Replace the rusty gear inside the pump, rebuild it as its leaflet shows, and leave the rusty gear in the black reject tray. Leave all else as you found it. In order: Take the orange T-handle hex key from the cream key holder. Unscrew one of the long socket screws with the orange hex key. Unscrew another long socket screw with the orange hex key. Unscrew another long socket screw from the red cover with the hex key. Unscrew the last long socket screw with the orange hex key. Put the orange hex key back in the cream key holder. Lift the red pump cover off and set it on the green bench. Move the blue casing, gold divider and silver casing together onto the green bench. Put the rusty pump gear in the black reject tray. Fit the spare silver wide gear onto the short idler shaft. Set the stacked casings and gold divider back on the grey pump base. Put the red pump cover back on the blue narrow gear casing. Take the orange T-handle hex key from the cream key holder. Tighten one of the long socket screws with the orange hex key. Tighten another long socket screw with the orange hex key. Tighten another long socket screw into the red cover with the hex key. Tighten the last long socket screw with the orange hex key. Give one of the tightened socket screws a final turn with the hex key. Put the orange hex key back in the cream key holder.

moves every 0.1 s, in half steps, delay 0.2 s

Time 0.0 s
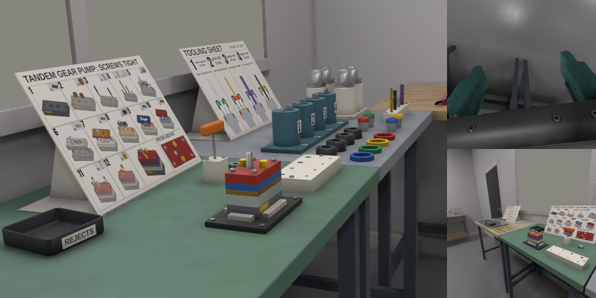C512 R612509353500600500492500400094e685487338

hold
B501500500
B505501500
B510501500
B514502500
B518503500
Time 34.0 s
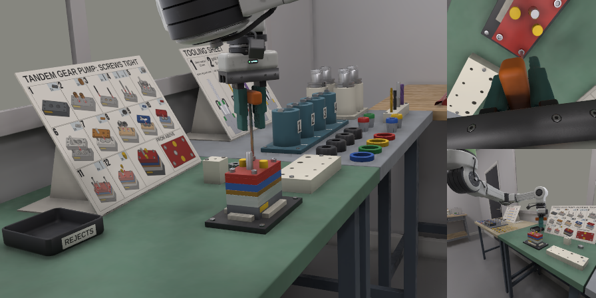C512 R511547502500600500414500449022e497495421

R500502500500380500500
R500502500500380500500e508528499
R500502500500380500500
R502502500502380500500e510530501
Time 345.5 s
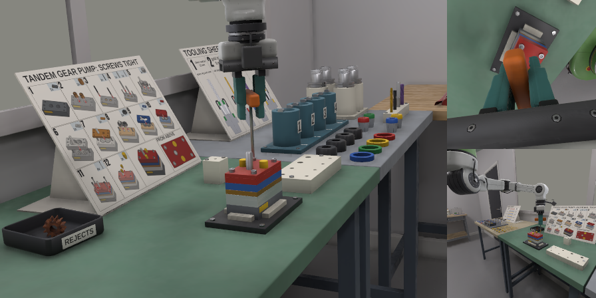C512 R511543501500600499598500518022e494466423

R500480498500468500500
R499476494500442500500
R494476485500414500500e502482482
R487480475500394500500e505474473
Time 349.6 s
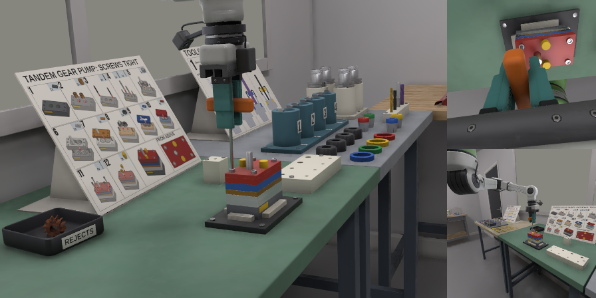C512 R502543483500600500543500590022e497461404

R502502500500486502500
R502500500500470502500e500492504
R502494500500476500500
R502486500
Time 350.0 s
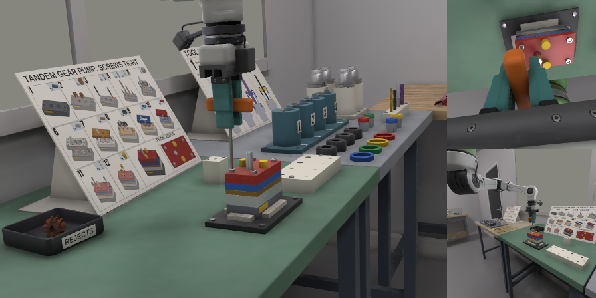C512 R502543483500600500541500591022e497461404

R500470502500496500500
R499458506500496500500
R498460520500488500500
R496470539500476500500e496480539
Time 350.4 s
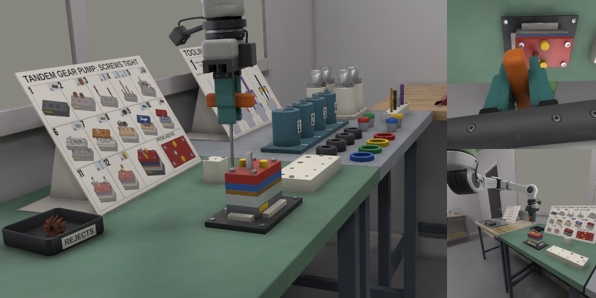C512 R502540483500600500530500595022e498459404

R491490563498460500500e489490566
R489508584500448500500e486508588
R487516598500440500500e489514594
R487516602500436500500e495514599
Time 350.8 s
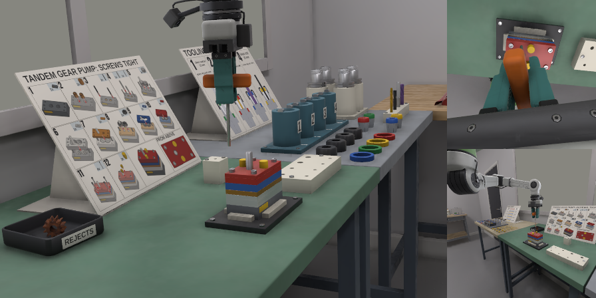C512 R501534491500600500513500599022e497455412

R485516602500436502500e499520599
R485516602502436502500e505518598
R485518600502436502500
R485518600500436502500
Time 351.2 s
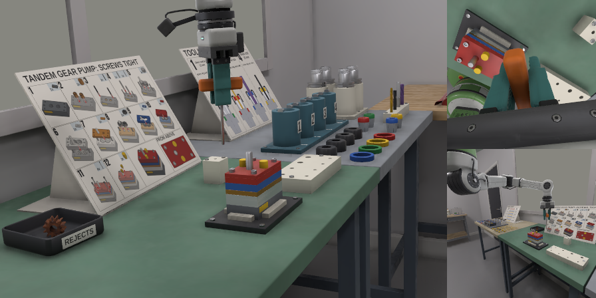C512 R498537513500600499467501595022e495459433

R485516600500438502500
R487516596502440502500e529522593
R489514578502450502500e527520575
R492514557502464500500e522520554
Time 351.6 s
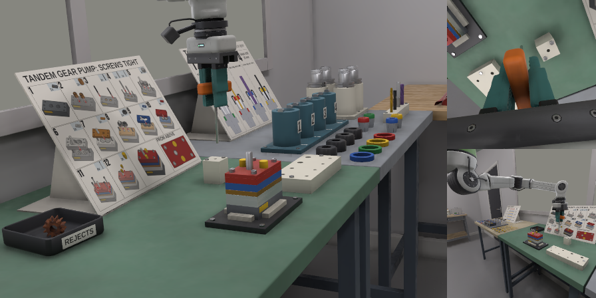C512 R494541537500600499424501565022e501466459

R493522531500480500500e516516532
R497526510
R498514502
hold
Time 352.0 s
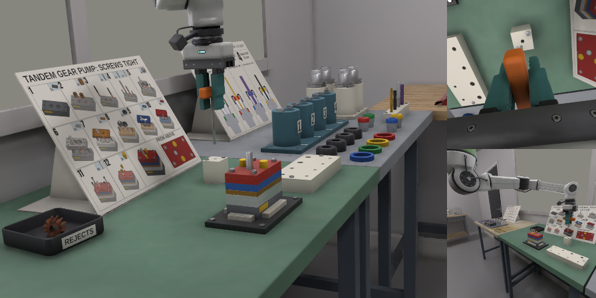C512 R493546548500600499411501546022e504470468

hold
hold
R500512498504500500500
R500524496506500497500e492510487
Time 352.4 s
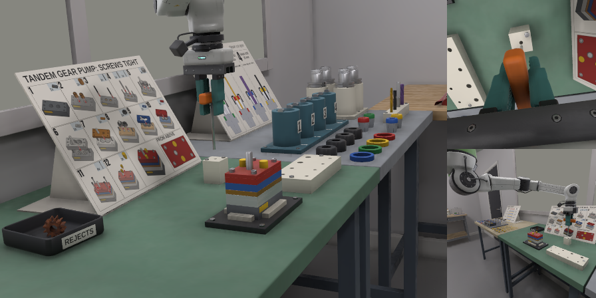C512 R492547548500600500411500546022e504470468

R500526496
R500520498502500500500
R502526498
R500528498
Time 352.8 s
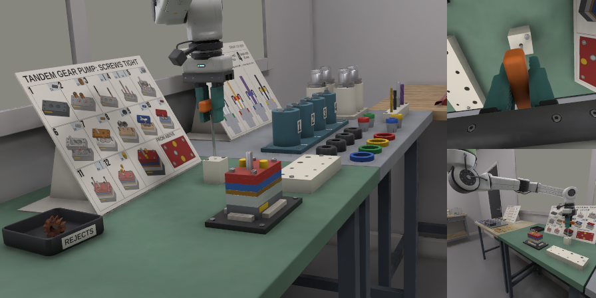C512 R492552547502600502411500546022e503472467

R500536500
R500540502
R500536500
R500524500
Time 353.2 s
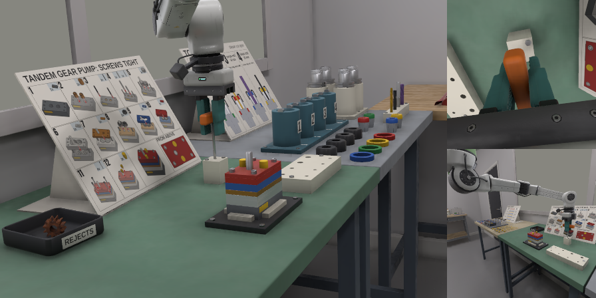C512 R492560547501600502411500546022e504478467

R500512500
hold
R500498500
hold
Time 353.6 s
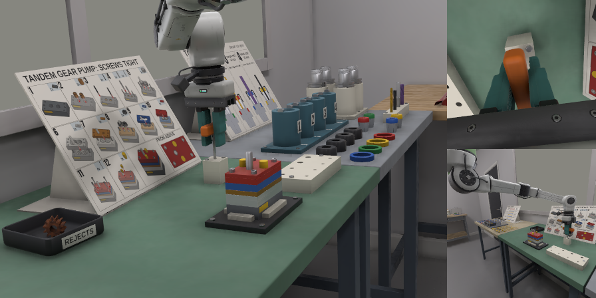C512 R492563547501600503411500546022e504480468

R500498500500500500540
R500498500500500500540
R500498500500500500540
R500498500500500500540
R500498500500500500540
R500500500500500500540
R502500500500500500539
hold
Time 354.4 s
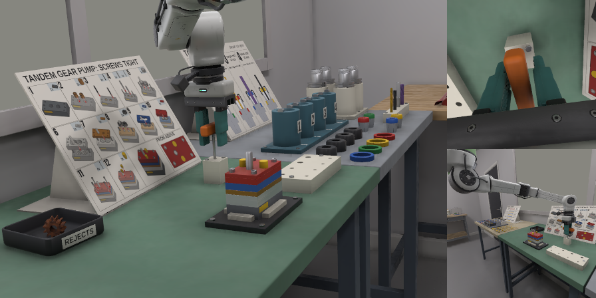C512 R492563547501600503411500546036e504480468

hold
hold
hold
hold
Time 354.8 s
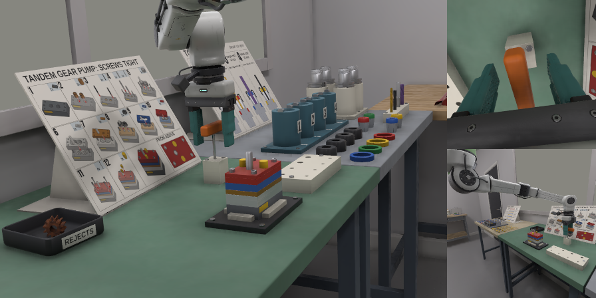C512 R492563547501600503411500546071e504480468

hold
hold
R500496500
R500478498e498476496
R500454498
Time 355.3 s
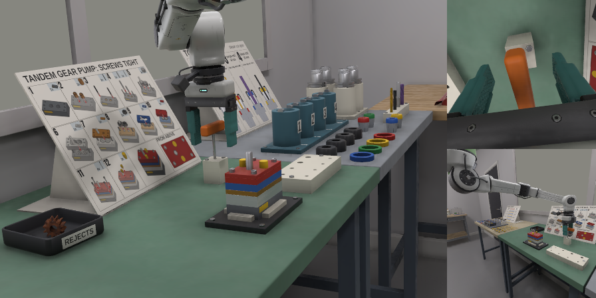C512 R492563547501600503411500546075e504480468

R500428500498498502500
R502412498
R507408493496500500500
R514422482e496444484
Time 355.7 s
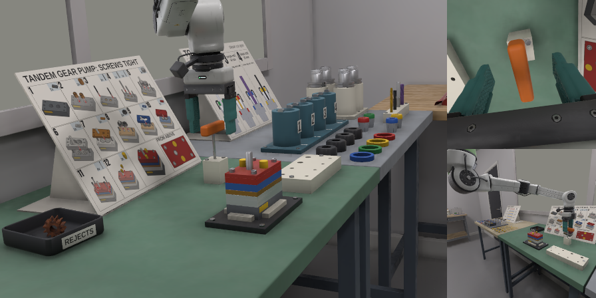C512 R492554547501600502411500546075e503474467

R528450467
R541474449498500500500
R539490453
R528498467
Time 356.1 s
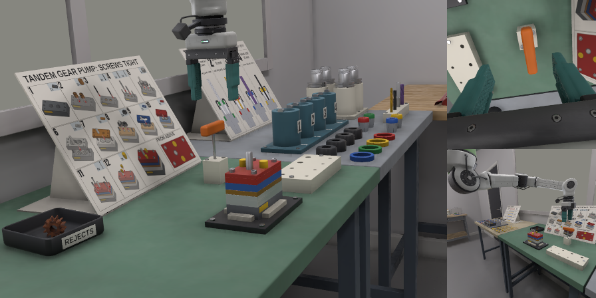C512 R496538543500600501411500545075e502462462

R514500482
R505500493
hold
hold
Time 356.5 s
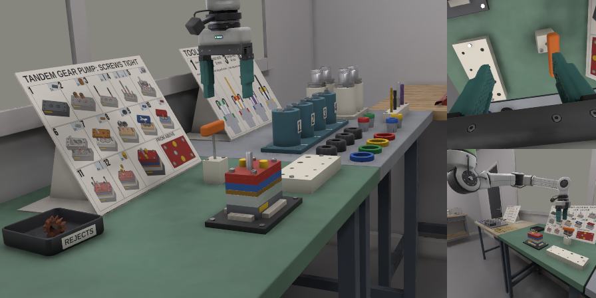C512 R502537536500600500411500546075e500459455

hold
hold
hold
hold
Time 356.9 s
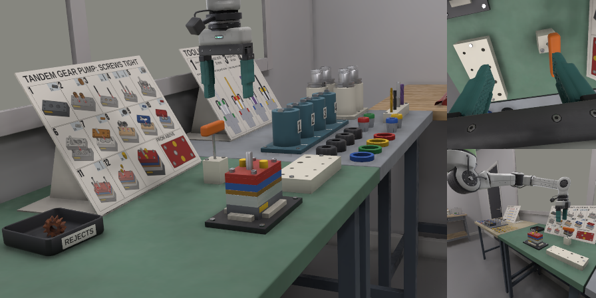C512 R502537535500600500411500546075e500459455

hold
hold
hold
hold
